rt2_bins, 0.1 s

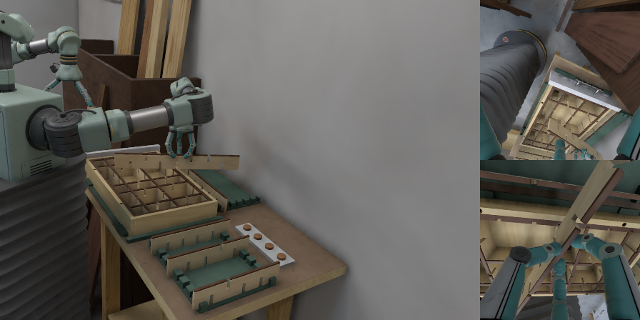R 527 -251 148, -9 -6 -99, -78 -62 10, 21, tips 0 -6 144, 21 12 148, -22 12 147. L 445 210 265, 0 -1 -100, 89 45 0, 142, tips 0 109 127, 95 -55 129, -95 -55 129. Base. Camera -691 -1046 715, 85 38 -37, 44 -89 11

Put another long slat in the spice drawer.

0 126 129 128 128 128 140 244 128 128 128 128 128 128 128 128 128 128 128 128 128 128 128 0 128 128 128 128 128 128 128 128 128 128 128 128
